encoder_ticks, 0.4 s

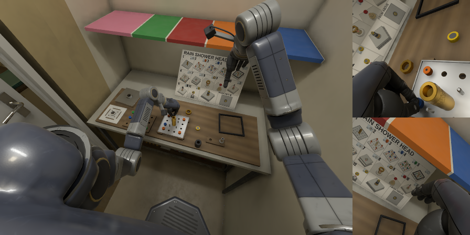R joints -8 76 -36 71 19 -106 40, 591 16 372, 0 0 -100, 100 0 0, 96, tips 15 -12 123, 21 106 124, 4 106 125, -13 107 122, -28 104 102. L joints 25 29 -14 73 36 -77 -52, 560 240 51, 1 0 -100, -77 64 -1, 0, tips 13 -41 125, 17 -49 125, 7 -44 67, -10 -42 59, -22 -41 53. Torso joints 655. Camera 101 29 689, 56 24 -79, 39 -92 0
1962,2917,1642,2856,2260,837,2498,96,15,-12,123,21,106,124,4,106,125,-13,107,122,-28,104,102,2335,2373,1887,2878,2454,1176,1454,0,13,-41,125,17,-49,125,7,-44,67,-10,-42,59,-22,-41,53,655

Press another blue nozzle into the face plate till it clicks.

1962,2918,1642,2857,2260,836,2498,96,15,-12,123,21,106,124,4,106,125,-13,107,122,-28,104,102,2334,2379,1888,2874,2456,1169,1457,0,16,-58,118,19,-37,120,7,-45,65,-10,-42,58,-21,-41,52,655
